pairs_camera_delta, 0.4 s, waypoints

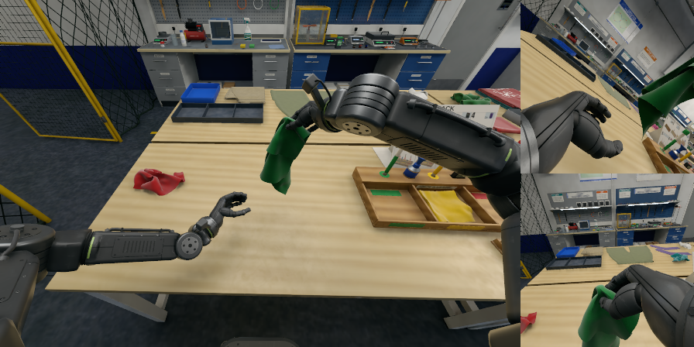R 71 -113 465, -64 33 69, 36 -66 65, 0, tips 14 40 101, 17 51 105, 3 48 105, -11 44 102, -24 45 92. L -47 93 600, 96 -11 26, 27 68 -68, 40, tips 12 -13 104, 17 -66 105, 4 -65 105, -11 -66 102, -23 -68 92. Base. Head 0 45. Camera 636, 0 -70 -71

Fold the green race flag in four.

R: position x=-1 y=-2 z=-3 rotation rx=+0.1 ry=+6.9 rz=+7.7 grip=+1 thumb thumb_x=+1 thumb_y=+11 thumb_z=-5 index index_x=-1 index_y=-11 index_z=-4 middle middle_x=+0 middle_y=-5 middle_z=-2 ring ring_x=+0 ring_y=+0 ring_z=+0 little little_x=+0 little_y=+0 little_z=+0 | L: position x=+0 y=+0 z=+0 grip=+1 thumb thumb_x=+0 thumb_y=+0 thumb_z=+0 index index_x=+0 index_y=+0 index_z=+0 middle middle_x=+0 middle_y=+0 middle_z=+0 ring ring_x=+0 ring_y=+0 ring_z=+0 little little_x=+0 little_y=-1 little_z=+0 | base forward=+0 left=+0 turn_left=+0.0
